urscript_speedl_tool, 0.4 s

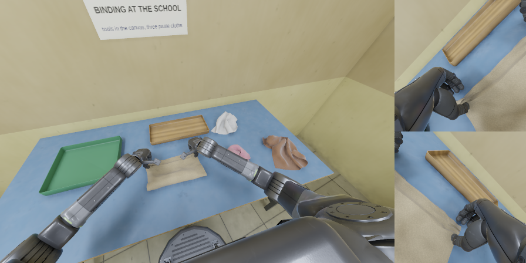R -20 640 443, -2 100 9, -43 -9 90, 30, tips 15 24 124, 21 69 126, 4 69 125, -13 70 122, -27 72 109. L -260 640 376, -3 100 8, 11 9 -99, 31, tips 15 -24 125, 21 -70 125, 4 -70 125, -13 -70 122, -28 -72 109. Base. Camera 664, 0 73 69, 100 0 0

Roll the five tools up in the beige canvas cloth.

speedl(in_tool([0.009, 0.000, -0.055, 0.04, 0.04, 0.00]), a=5) # right
rq_move(89) # right
set_thumb([0.001, -0.048, 0.000]) # right
set_index([-0.001, 0.047, -0.001]) # right
set_middle([0.000, 0.049, 0.001]) # right
set_ring([0.000, 0.041, 0.000]) # right
set_little([0.000, 0.046, -0.003]) # right
speedl(in_tool([0.007, 0.002, -0.056, -0.03, 0.03, 0.00]), a=5) # left
rq_move(84) # left
set_thumb([-0.001, 0.047, 0.001]) # left
set_index([0.000, -0.049, 0.000]) # left
set_middle([0.000, -0.049, 0.000]) # left
set_ring([0.000, -0.047, 0.000]) # left
set_little([0.001, -0.044, 0.000]) # left
set_base([0.000, 0.000, 0.000])
